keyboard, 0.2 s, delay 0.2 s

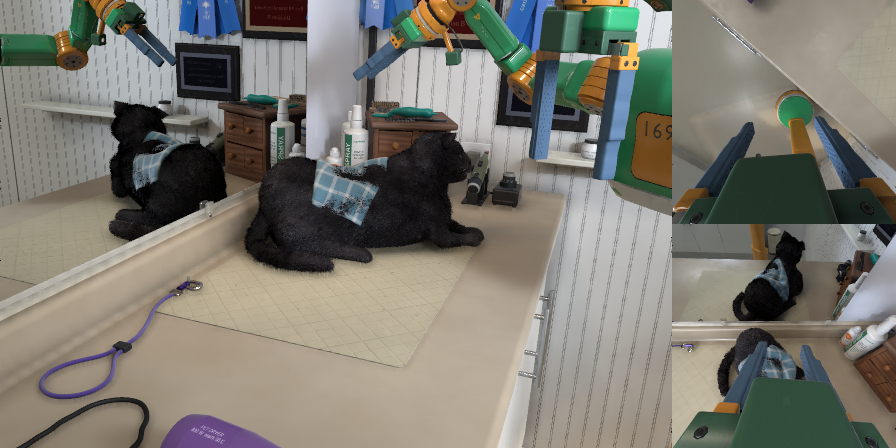R 61 112 1274, -68 64 35, 47 2 88, 44. L 231 129 625, 0 100 0, -39 0 92, 80. Camera 1357, 1 31 95, 100 -3 0

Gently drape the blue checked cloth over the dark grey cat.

-
